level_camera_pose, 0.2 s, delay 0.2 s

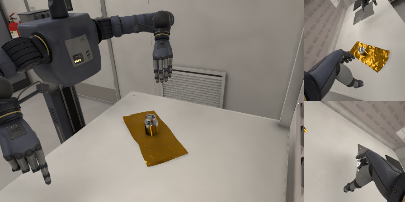R -322 408 410, 0 100 0, 65 0 -76, 72, tips 15 -12 123, 15 106 124, 6 44 74, -10 40 66, -21 39 60. L 5 351 833, 0 100 -1, 8 1 100, 80, tips 15 1 124, 21 -95 126, 4 -95 125, -12 -95 122, -27 -96 107. Camera 1381, -4 49 87, 100 8 0
R419602353500600500565500424072t500500500i500500500m500500500r500500500l500500500 L501588458500600499508501600080t500500500i500500500m500500500r500500500l500500500

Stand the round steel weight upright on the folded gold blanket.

L506583474499600500500500600085t500502500i500498500m500498500r500498500l500498499
